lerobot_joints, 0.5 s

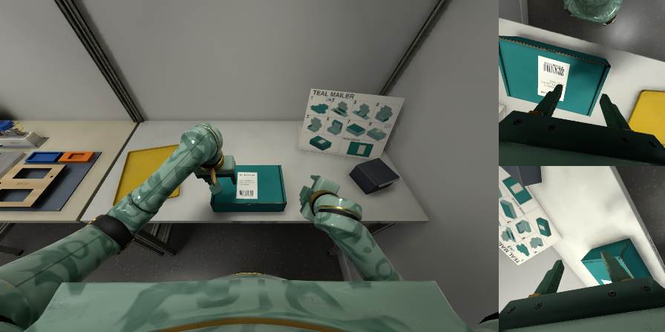R joints -3 22 -30 138 19 -107 3, 375 -188 1023, 70 -8 -71, -63 39 -67, 70. L joints 35 16 -43 109 91 -144 110, 413 90 1013, 13 -8 -99, 0 100 -8, 70. Torso joints 463. Base. Head 0 52. Camera 106 1 1493, 61 0 -79, 0 -100 0
{"right_j1.pos": -3.4, "right_j2.pos": 21.7, "right_j3.pos": -30.1, "right_j4.pos": 138.4, "right_j5.pos": 19.5, "right_j6.pos": -106.9, "right_j7.pos": 3.5, "right_grip.pos": 64, "left_j1.pos": 35.2, "left_j2.pos": 16.2, "left_j3.pos": -43.3, "left_j4.pos": 109.4, "left_j5.pos": 91.4, "left_j6.pos": -144.0, "left_j7.pos": 110.4, "left_grip.pos": 64, "t1.pos": 462.6, "forward.pos": 0.0, "left.pos": 0.0, "turn_left.pos": 0.0, "pan.pos": -0.2, "tilt.pos": 52.2}

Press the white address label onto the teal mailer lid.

{"right_j1.pos": -3.5, "right_j2.pos": 21.8, "right_j3.pos": -29.9, "right_j4.pos": 138.4, "right_j5.pos": 19.6, "right_j6.pos": -106.7, "right_j7.pos": 3.5, "right_grip.pos": 64, "left_j1.pos": 27.1, "left_j2.pos": 31.8, "left_j3.pos": -28.3, "left_j4.pos": 123.6, "left_j5.pos": 92.8, "left_j6.pos": -134.3, "left_j7.pos": 95.6, "left_grip.pos": 64, "t1.pos": 462.7, "forward.pos": 0.1, "left.pos": -0.1, "turn_left.pos": 0.0, "pan.pos": -0.1, "tilt.pos": 52.3}
